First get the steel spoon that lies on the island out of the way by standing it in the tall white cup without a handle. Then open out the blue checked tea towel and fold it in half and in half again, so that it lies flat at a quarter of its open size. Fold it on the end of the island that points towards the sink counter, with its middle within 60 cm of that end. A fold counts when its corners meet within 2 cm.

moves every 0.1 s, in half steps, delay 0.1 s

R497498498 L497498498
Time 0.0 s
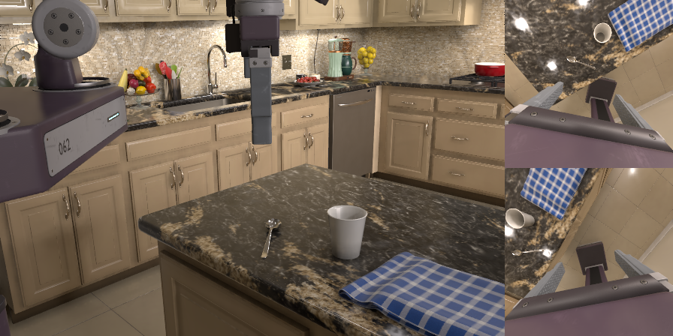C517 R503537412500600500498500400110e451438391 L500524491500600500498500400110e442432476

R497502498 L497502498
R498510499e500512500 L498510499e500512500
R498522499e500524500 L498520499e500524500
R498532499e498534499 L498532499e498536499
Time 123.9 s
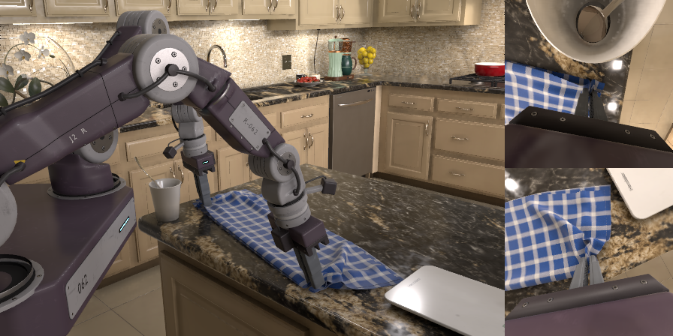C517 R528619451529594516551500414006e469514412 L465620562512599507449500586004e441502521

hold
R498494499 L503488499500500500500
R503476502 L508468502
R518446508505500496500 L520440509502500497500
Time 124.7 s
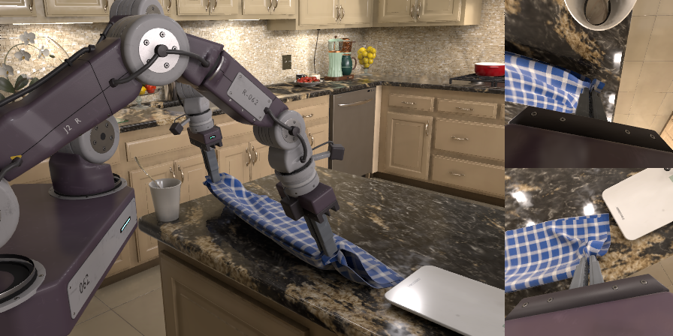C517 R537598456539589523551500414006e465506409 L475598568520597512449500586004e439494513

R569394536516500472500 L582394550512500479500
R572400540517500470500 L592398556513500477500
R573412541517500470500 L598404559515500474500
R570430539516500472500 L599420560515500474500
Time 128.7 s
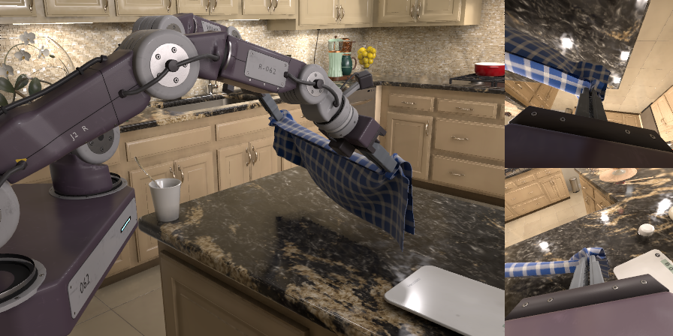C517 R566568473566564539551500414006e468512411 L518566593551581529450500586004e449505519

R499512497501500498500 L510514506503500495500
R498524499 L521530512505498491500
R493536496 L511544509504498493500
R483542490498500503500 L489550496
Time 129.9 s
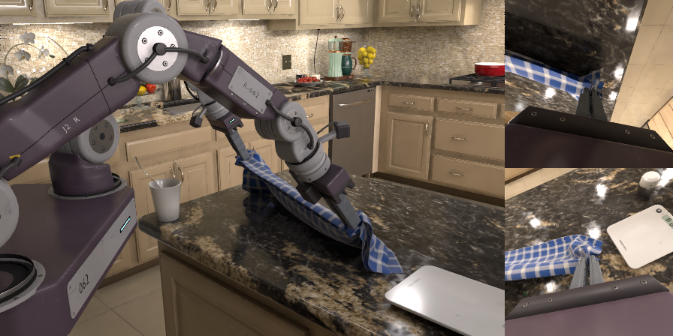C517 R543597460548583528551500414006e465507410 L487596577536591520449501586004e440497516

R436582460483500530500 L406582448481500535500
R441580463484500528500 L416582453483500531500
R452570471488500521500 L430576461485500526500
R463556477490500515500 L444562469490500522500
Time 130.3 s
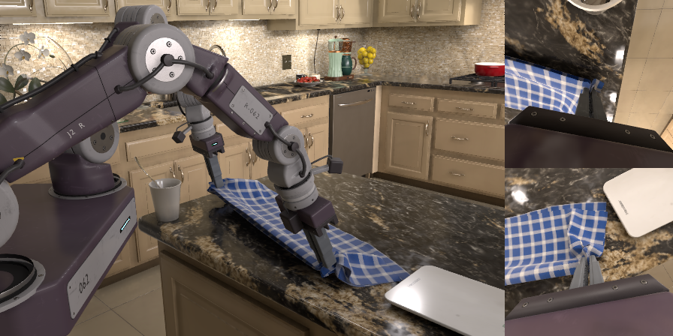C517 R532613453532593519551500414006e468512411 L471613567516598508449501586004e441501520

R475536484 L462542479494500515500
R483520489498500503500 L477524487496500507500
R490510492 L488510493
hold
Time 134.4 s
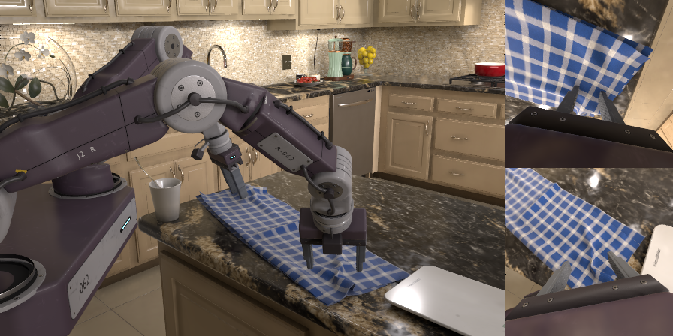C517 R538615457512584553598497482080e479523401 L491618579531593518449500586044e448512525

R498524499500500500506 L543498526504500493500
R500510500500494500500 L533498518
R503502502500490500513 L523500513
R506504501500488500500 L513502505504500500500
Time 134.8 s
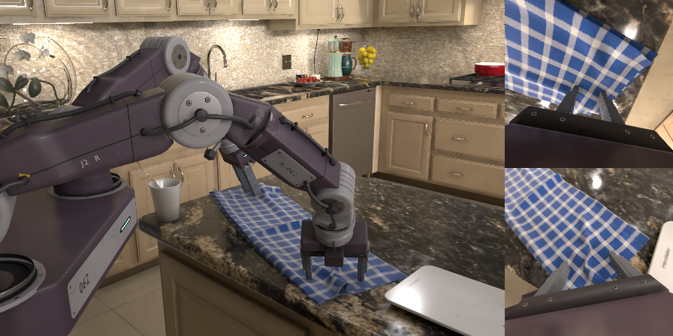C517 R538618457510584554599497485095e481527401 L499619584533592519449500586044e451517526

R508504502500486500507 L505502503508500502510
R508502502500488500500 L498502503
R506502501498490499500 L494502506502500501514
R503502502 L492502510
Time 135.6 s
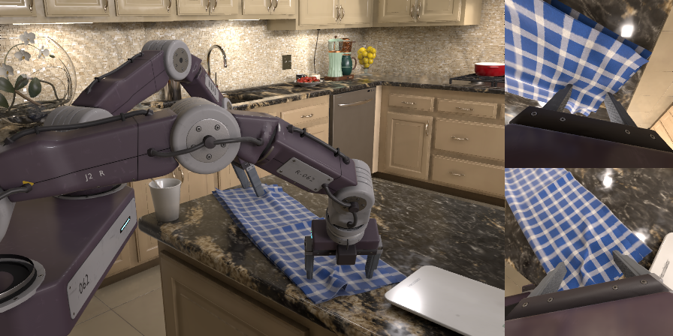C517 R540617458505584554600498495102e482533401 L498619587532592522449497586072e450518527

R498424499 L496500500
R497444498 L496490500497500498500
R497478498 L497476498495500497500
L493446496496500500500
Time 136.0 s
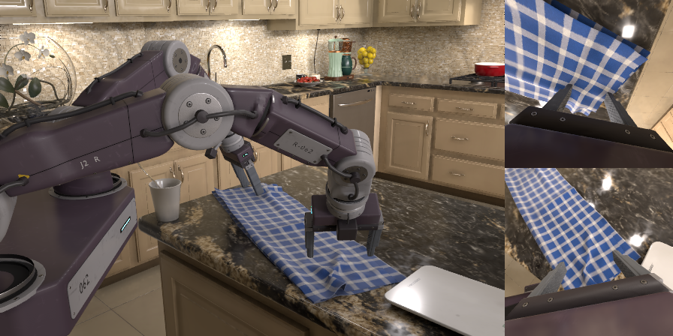C517 R540606458505584554600497495102e481526400 L498617587533592520449500586072e449517527

L489426491
L489446491499500502500
L493478496499500502500
hold
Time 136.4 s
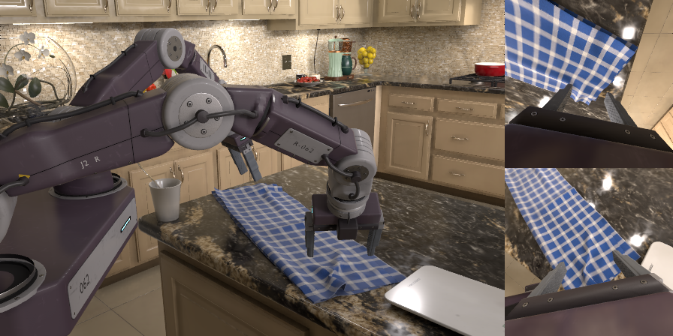C517 R540606458505584554600497495102e481526400 L496607586532593519449500586072e448511525

hold
hold
hold
hold
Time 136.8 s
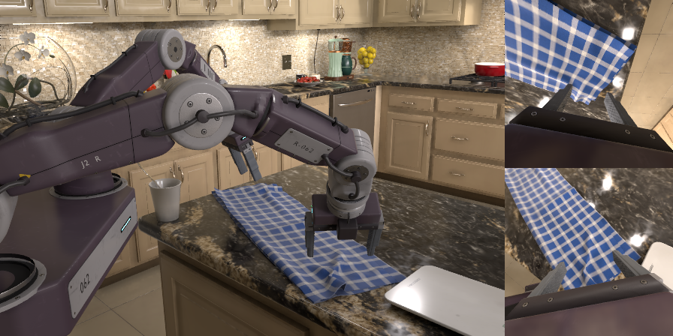C517 R540606458505584554600497495102e481526400 L496607587532593519449500586072e448512525

hold
R497498498
hold
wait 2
R494504494500504500470 L509502512506504497460
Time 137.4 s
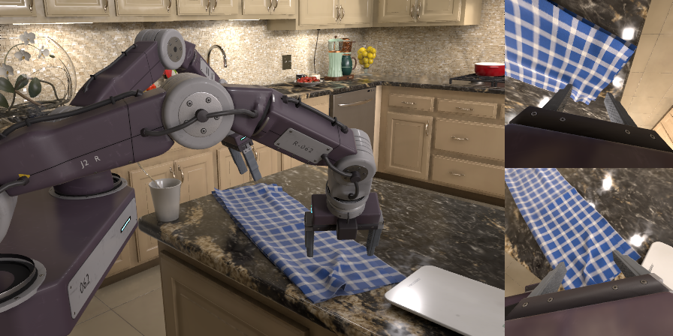C517 R540606458505584554600497495102e481526400 L496607586532593519449500586072e448512525

R490510492500506500500 L521508528513510493460
R489512491501508503500 L527510538516512493460
R491510491501508503500 L526510540516510493460
R491512491499508502500 L525508537517510494468
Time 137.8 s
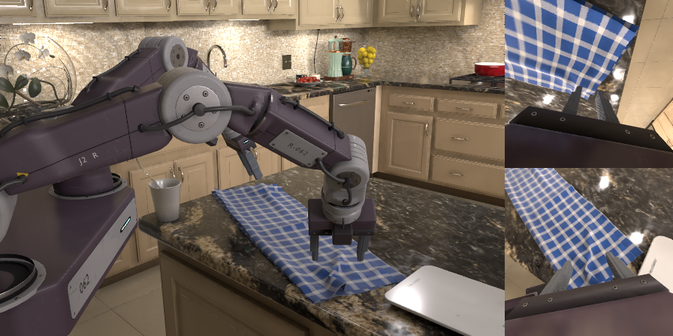C517 R539609457507584554599499489072e480524400 L502609594538589525455494589024e449518527

R490512490499508502500 L526508535518510492500
R488510489501508503500 L526508535517510491500
R491514488502508501500 L524510534516510493500
R494526494500506500500 L515520522510506494500
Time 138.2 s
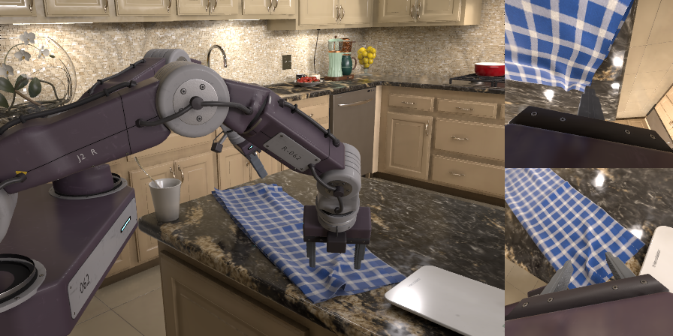C517 R537612455509584554599500483072e479522399 L507612602544584531462486591000e450525530

R495536497 L507530508
R497534498 L502528501
R499524497501498498507 L501520498
R503510499501496498500 L503510499
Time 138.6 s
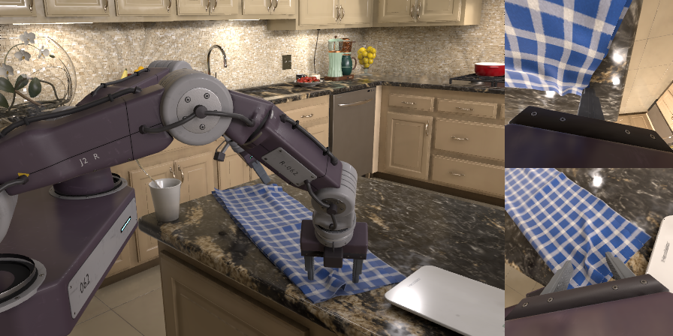C517 R537619455510584554599500483072e481525400 L509618603545583532462485591000e451530531

R503504499500492500517 L510502503
R506504501500488500500 L519500506
R510504503500486500507 L526500507
R510504503500488500500 L527500508
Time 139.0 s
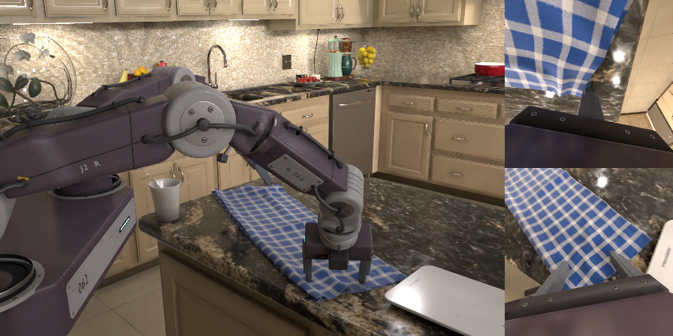C517 R538619456506584555600499490095e482531400 L512618604545583533462485591000e453535532

R506504501500492500500 L523500508
R503504499 L513500505
R501502498498498499500 L504498500
R499494497 L500488500
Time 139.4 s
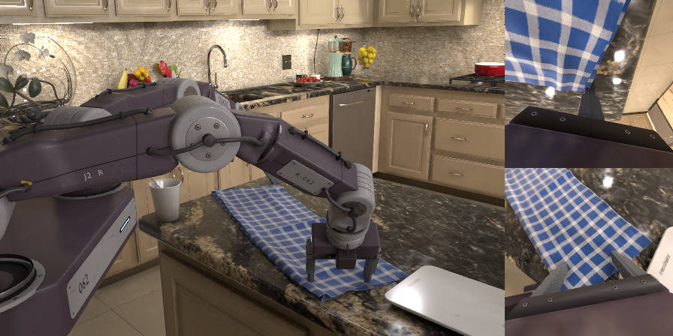C517 R539619456504584555600499494095e483534400 L515618606545583533462485591000e454540532

R498478499499498502500 L496470500
R498444499 L479438493
R497422496 L463414484
R496442495 L468436484
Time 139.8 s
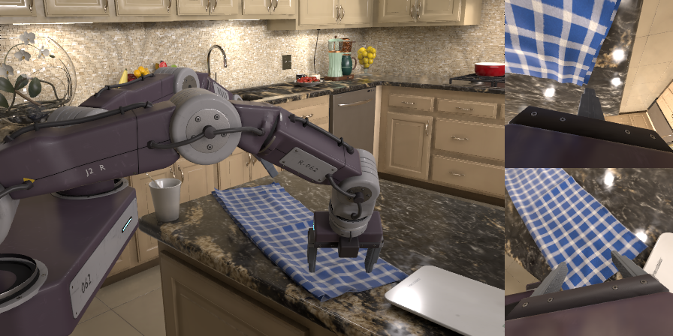C517 R540609456503584554600500495095e482528399 L512608605545583533462484591000e452527530

R495478497 L484474491
hold
hold
hold
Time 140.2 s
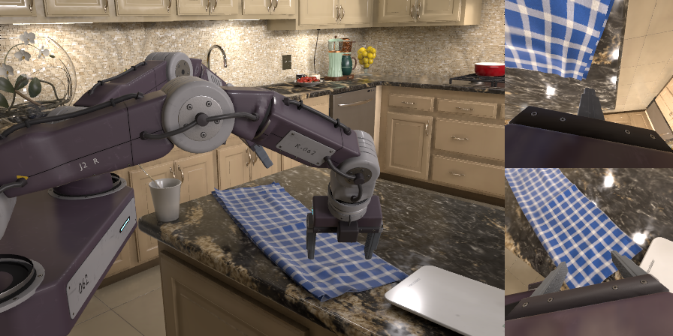C517 R540607456503584554600500495095e481527399 L511605604545583533462485591000e451525530

R497496496 L496496495
R487494511496514500468 L503492474509522505540
R470496538486540501500 L518490439522558514540
R456496558479560504500 L526488416532582520540
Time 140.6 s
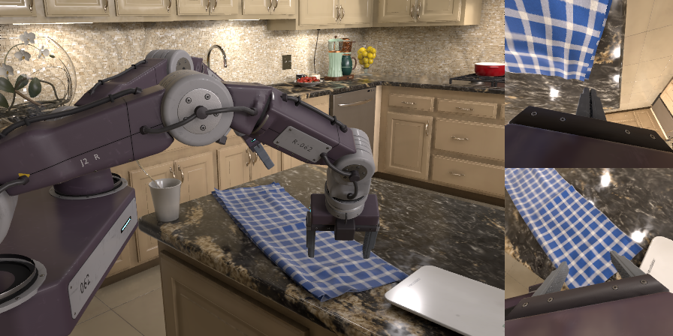C517 R537607460509586549598500482063e478521403 L513604599547583530481476595033e451521528

R454494562480568507500 L526490412534588521531
R455494560484570507500 L526492412532588520500
R455498560487574507500 L528494408531590522500
R457500561491578509500 L527496405533592523500
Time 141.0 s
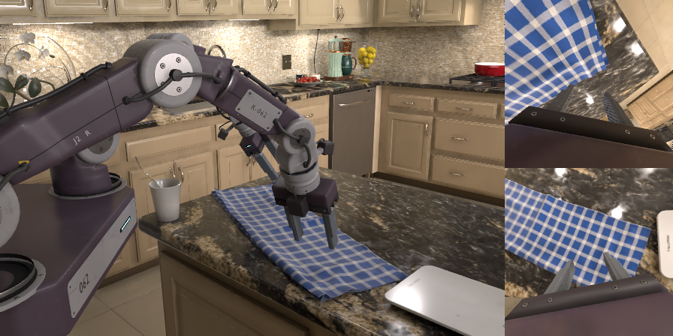C517 R528606473524592529577500436063e466515417 L519603580550585519545456578064e454513522

R456500563494580506500 L527500405533594523500
R456500563498570503500 L526504404533594523500
R453502563501542498500 L526506404535596524500
R453504563503514495500 L526508404536596522500
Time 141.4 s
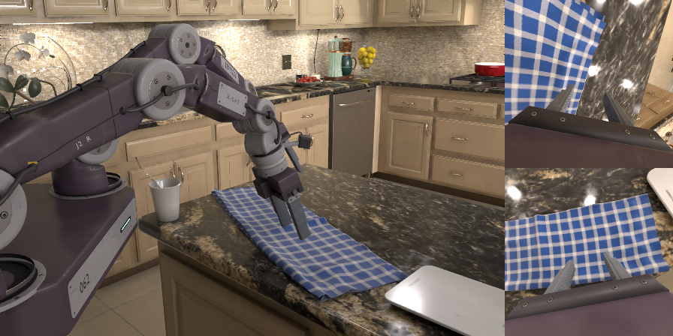C517 R519606487532594514540500408063e459524430 L525604561544589509588455517064e459509514

R453506563506502490500 L526510404536594522500
R455508564508500486500 L524514408535594524500
R453508563508500482500 L523518410535594524500
R454510566509498480500 L524520411533594523500
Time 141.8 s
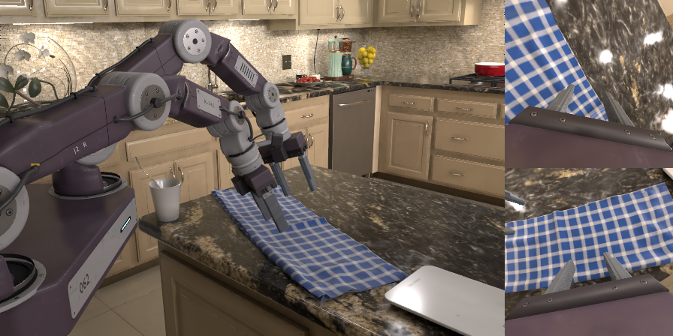C517 R509608501541590517539500408063e451528437 L531607541533594506580476445064e466507505

R452520565510498478500 L524526411533594523500
R459522557510500478500 L520528422530582519500
R475512532508500486500 L512516454517546511500
L503502483505514503500
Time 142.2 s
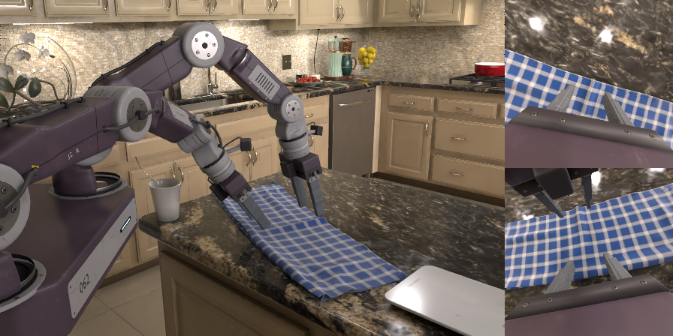C517 R502612513553582522539500408063e443534442 L536613527524597510540500408064e473509497

hold
hold
hold
L498498499
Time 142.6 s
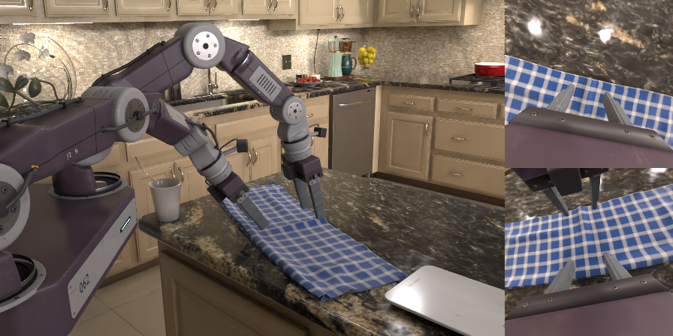C517 R502612513553582523539500408063e443534442 L536613526524597510539500408064e473509496

L497498501
R500498496
L498496499
hold
hold
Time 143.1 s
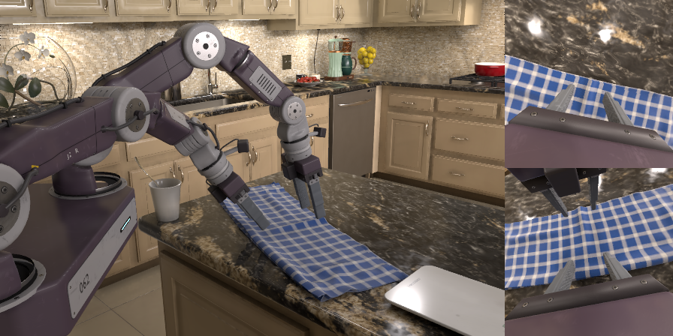C517 R502612513553582523539500408063e443534442 L536613527524597510539500408064e473509497

R491514500500504500500 L500516496500504500500
R487530502500506500500 L501534494500506500500
R490534501 L500536496
R496526500 L497526496
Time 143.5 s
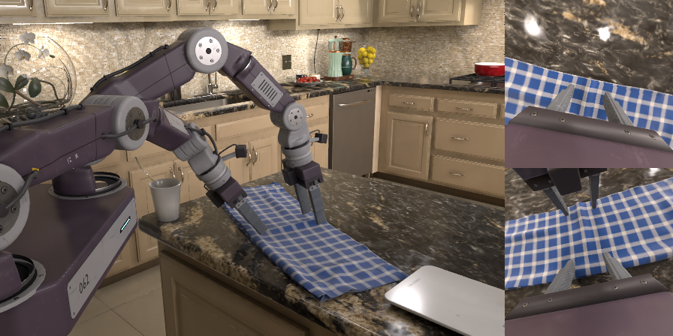C517 R501617513553582521537500407063e442539443 L536618526524597509537500407064e475513497

R497514498 L497514496
R497506496
R497506496500500500490 L498506499500500500490
R499506497499500502490 L498506499500500500490
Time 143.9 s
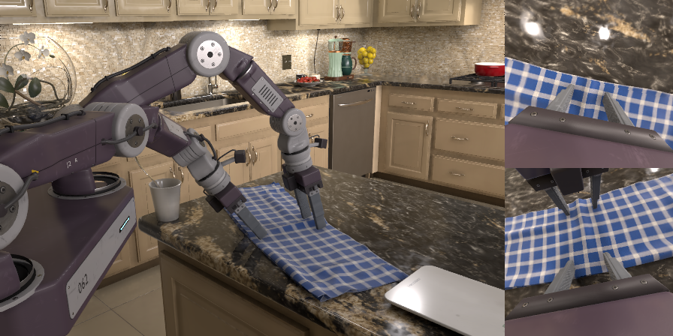C517 R500618513554582521537500407063e442540443 L536619526525596510537500407064e475514498

R499506497499500502490 L498506499499500502490
R499506497500500500492 L498506499499500502492
hold
hold
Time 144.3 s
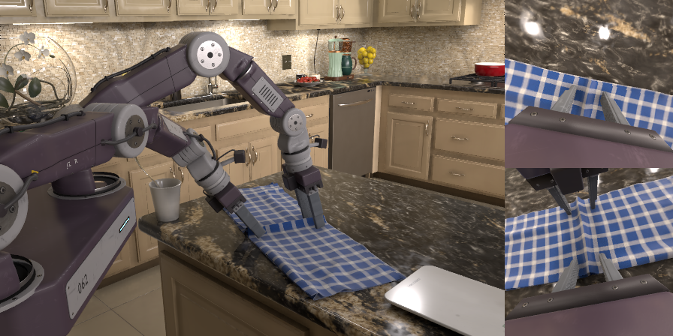C517 R500618513554581521537500407046e442541443 L536619526524597510537500407046e475514498

hold
hold
R499506497501500503490 L499506497500500500490
R499506497501500503490 L499504497500500500490
R499506497499500502492 L498504499500500500492
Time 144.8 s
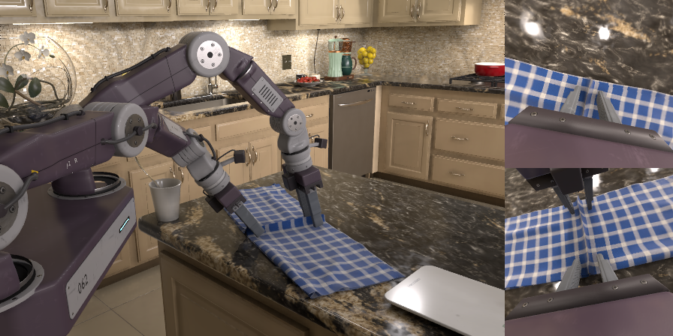C517 R500618513554582522537500407036e442540443 L536619526525596510537500407036e475514498

hold
hold
hold
R499506497500500500490 L499506497499500502490
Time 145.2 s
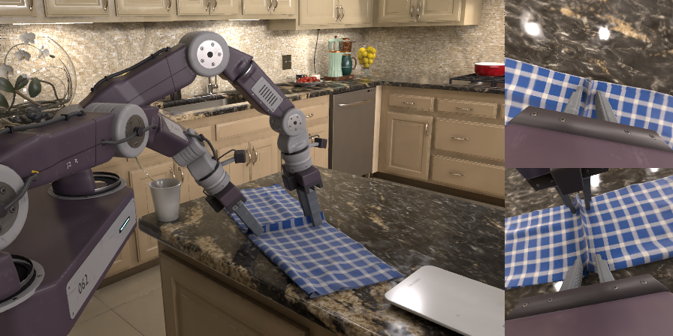C517 R500618513554582521537500407028e442541443 L536619526525596510537500407029e475514498

R499506497500500500490 L499506497499500502490
R499506497499500502493 L497506496500500500494
hold
hold
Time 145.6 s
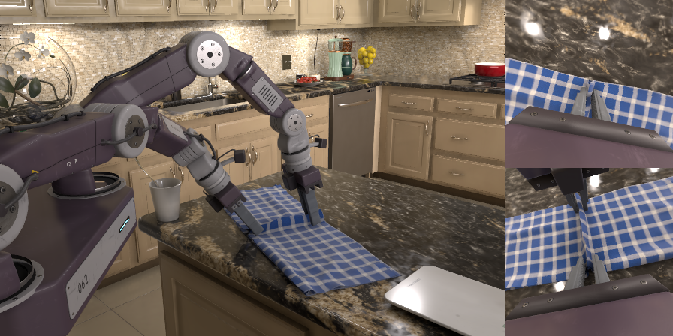C517 R500618513554582521537500407012e442541443 L536619526525596510537500407013e475513498

L498506499
R498506495500500500494 L498506499499500502493
R498506495500500500494 L499506497499500502493
L499504497
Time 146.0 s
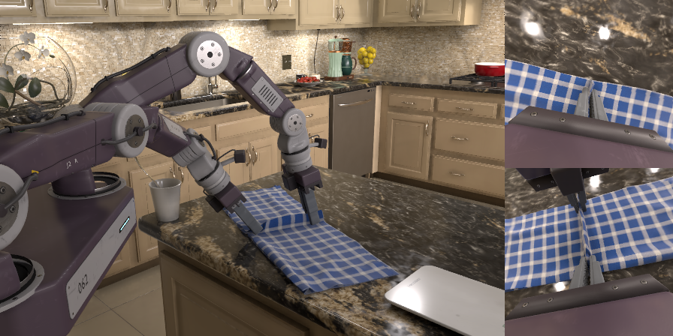C517 R500618513554581522537500407007e442540443 L536619526524597510537500407006e475514498

hold
hold
L499504497500500500490
hold
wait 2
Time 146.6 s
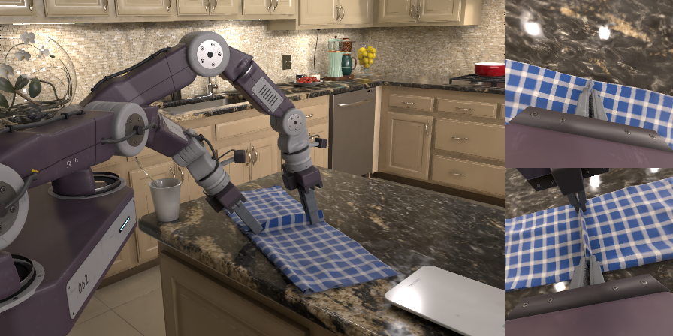C517 R500618513554581522537500407007e442540443 L536619526524597510537500407005e475514498

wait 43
L498506499
hold
L499504497
hold
hold
R498492495499504502500 L499490497500502500500
R498474495 L499474497498504499500
R505446491503500502500 L505446496495500497500
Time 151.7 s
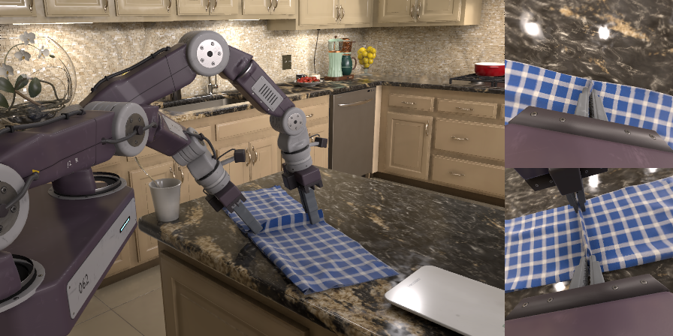C517 R501616513554582520535500406007e442539443 L536617526525597509535500406005e474512497

R511422483505496503500 L508420493490496494500
R522398473508492502500 L517398489484490491500
R535386462508486502500 L528384483482486488500
R550378452507480499500 L538376480481480485500
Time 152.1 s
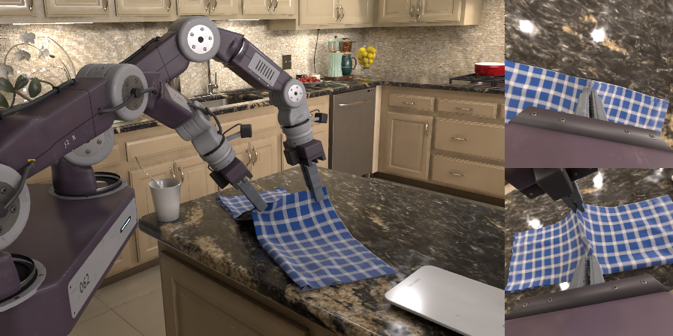C517 R506597509551581528541506409007e445518436 L540597524530595502541489409005e469504496

R560374446506478497500 L546374475482474483500
R568372439506474497500 L552372472483470481500
R574374436506472494500 L553372470485470478500
R580378435505472491500 L555376467488468480500
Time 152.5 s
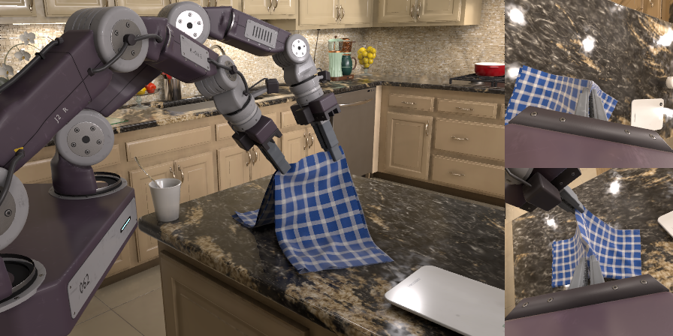C517 R520570497547578542558509419007e450501419 L551571519543590498556472422005e465498493

R580382435504470489500 L555382467492466482500
R574390441505470487500 L550392468495468484500
R566402447505474487500 L544402470499472486500
R554420457504480489500 L534420476500476488500
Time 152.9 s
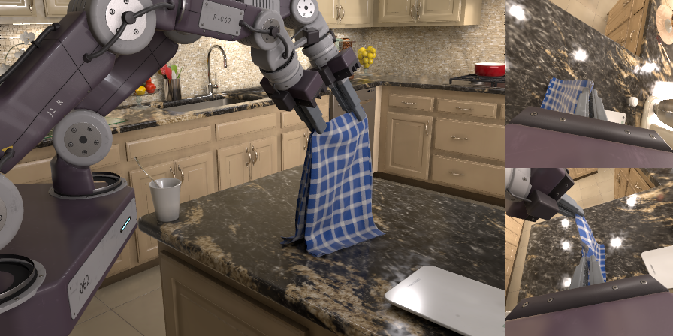C517 R537547485543572554574506433007e457497408 L562548513552585506568462437005e466497487

R541438468503484490500 L526438482500480491500
R521466482501490494500 L515464490
R506488494
hold
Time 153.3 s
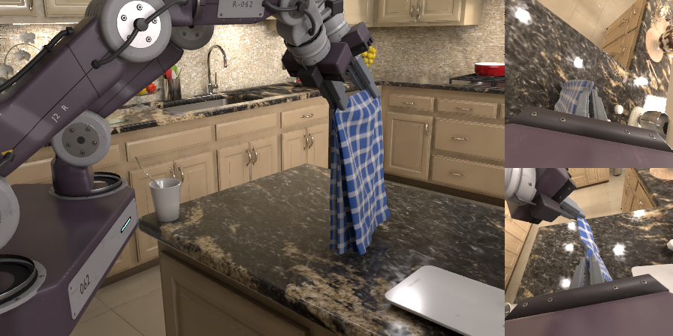C517 R543539480542570558579503439007e461500406 L566540510555583511572460444005e469500485

hold
hold
hold
hold
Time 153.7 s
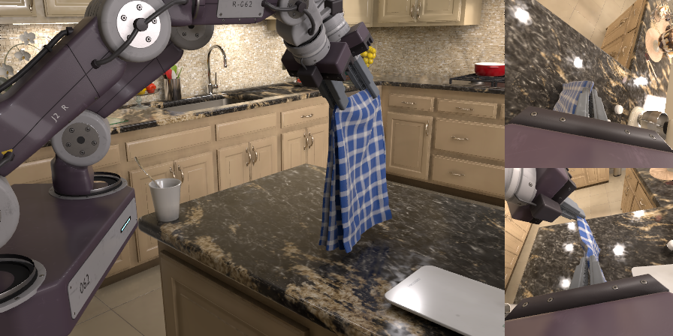C517 R542539480542570558579503439007e461499406 L566540510555583511572460443005e469500485

R497500496 L497500496
L496498495
hold
hold
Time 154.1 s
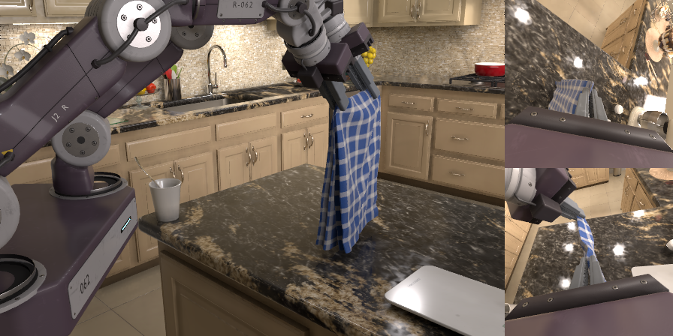C517 R543539480542570558579503439007e461499406 L566540510555583511572460443005e469499485

hold
hold
hold
hold
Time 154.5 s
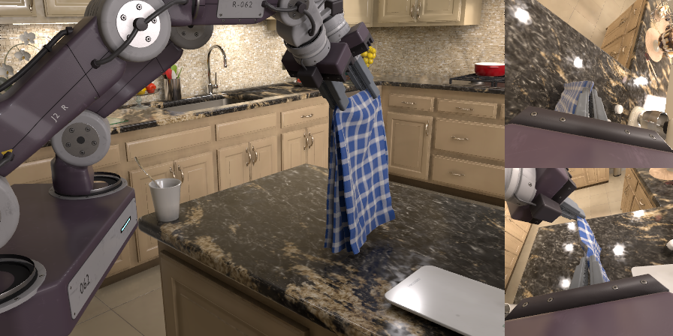C517 R543539480542570558579503438007e461499406 L566540510555583511572460443005e469499485

L497498498
hold
hold
hold
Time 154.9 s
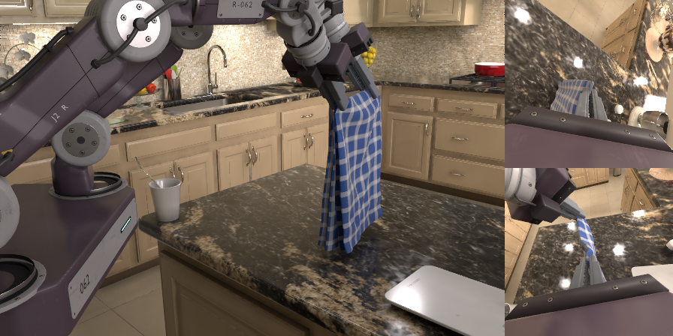C517 R543539480542570558579503438007e461499406 L566540510555583511572460443005e469499485

hold
hold
hold
hold
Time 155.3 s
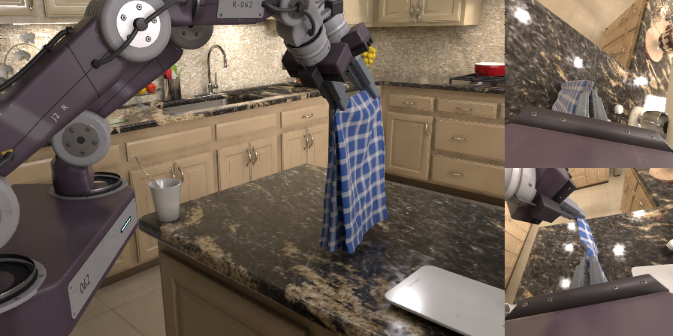C517 R543539480542570558579503438007e461499406 L566540510555583511572460443005e469499485

hold
hold
hold
hold
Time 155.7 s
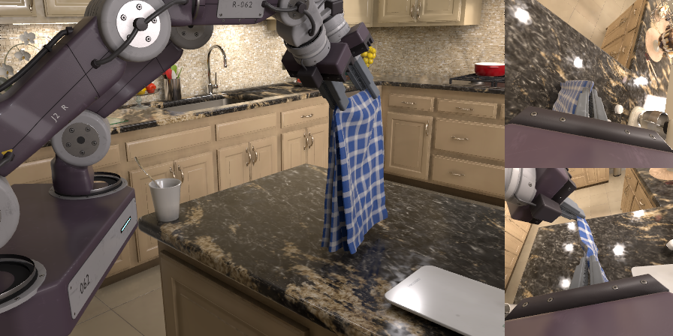C517 R543539480542570558579503438007e461499406 L566540510555583511572460443005e469499485

hold
hold
hold
hold
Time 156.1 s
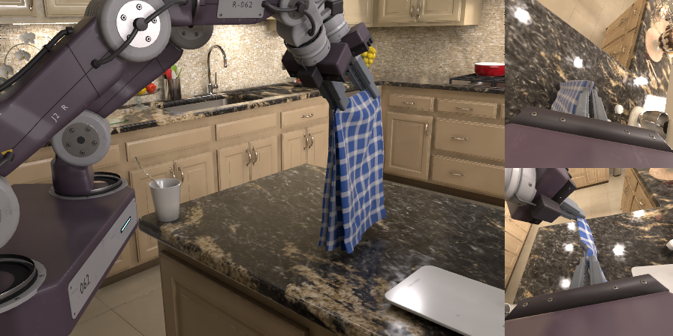C517 R543539480542570558579503438007e461499406 L566540510555583511572460443005e469499485

hold
hold
hold
hold
